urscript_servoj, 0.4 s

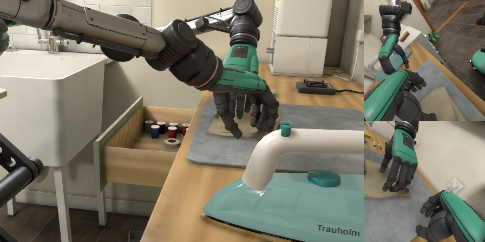R joints 101 38 -107 93 -127 25 -133, 628 -29 247, 27 19 -94, 76 55 33, 26, tips 15 26 125, 21 67 125, 4 67 125, -12 68 122, -27 70 109. L joints 67 17 -31 57 74 -98 -74, 593 122 236, 2 -1 -100, 13 99 -1, 62, tips 15 -8 124, 21 -85 125, 4 -86 125, -13 -86 122, -28 -88 109. Torso joints 243. Camera 607 -720 471, -13 94 -31, 99 15 3
servoj([1.7582, 0.6555, -1.8690, 1.6160, -2.2146, 0.4367, -2.3296]) # right
rq_move(186) # right
set_thumb([0.015, 0.026, 0.125]) # right
set_index([0.021, 0.067, 0.125]) # right
set_middle([0.004, 0.067, 0.125]) # right
set_ring([-0.012, 0.068, 0.122]) # right
set_little([-0.027, 0.070, 0.109]) # right
servoj([1.1728, 0.3038, -0.5405, 1.0005, 1.2985, -1.7129, -1.2911]) # left
rq_move(89) # left
set_thumb([0.015, -0.008, 0.124]) # left
set_index([0.021, -0.085, 0.125]) # left
set_middle([0.004, -0.086, 0.125]) # left
set_ring([-0.013, -0.086, 0.122]) # left
set_little([-0.028, -0.088, 0.109]) # left
set_torso([0.243])

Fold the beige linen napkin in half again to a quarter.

rq_move(185) # right
set_thumb([0.015, 0.027, 0.125]) # right
set_index([0.021, 0.067, 0.126]) # right
set_ring([-0.012, 0.067, 0.121]) # right
set_little([-0.027, 0.069, 0.109]) # right
servoj([1.1622, 0.2830, -0.5566, 0.9540, 1.2783, -1.6743, -1.3271]) # left
set_thumb([0.016, -0.008, 0.125]) # left
set_ring([-0.013, -0.087, 0.122]) # left
